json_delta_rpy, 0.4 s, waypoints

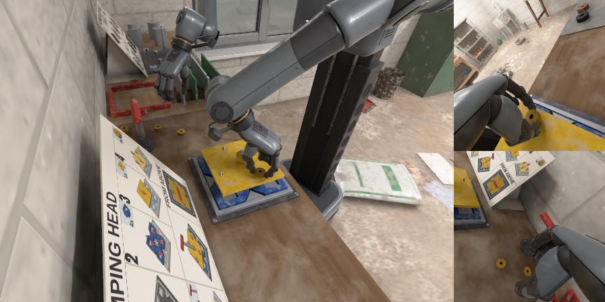R 529 -255 914, 0 0 -100, 96 26 0, 45, tips 17 16 124, 26 78 125, 6 78 125, -15 78 121. L 537 132 865, -1 0 -100, 59 -81 -1, 10, tips 17 -28 123, 25 -64 124, 6 -45 63, -14 -43 56. Camera 906 402 1324, -51 -55 -66, -75 66 2

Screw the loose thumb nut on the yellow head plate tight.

{"right": {"position": {"x": -0.4, "y": -0.4, "z": 0.3}, "rotation": {"roll": 0.5, "pitch": -0.3, "yaw": 0.0}, "grip": 0.49, "thumb": {"thumb_x": -0.7, "thumb_y": -0.8, "thumb_z": 0.1}, "index": {"index_x": 0.1, "index_y": 0.9, "index_z": -0.3}, "middle": {"middle_x": 0.0, "middle_y": 0.2, "middle_z": 0.0}, "ring": {"ring_x": -0.1, "ring_y": 0.2, "ring_z": 0.0}}, "left": {"position": {"x": -1.5, "y": -3.7, "z": -0.2}, "rotation": {"roll": -0.2, "pitch": -0.5, "yaw": 25.1}, "grip": 0.12, "thumb": {"thumb_x": -0.2, "thumb_y": 1.0, "thumb_z": 0.0}, "index": {"index_x": 0.0, "index_y": -1.1, "index_z": 0.1}, "middle": {"middle_x": 0.0, "middle_y": 0.0, "middle_z": -0.1}, "ring": {"ring_x": 0.1, "ring_y": -0.1, "ring_z": 0.0}}}
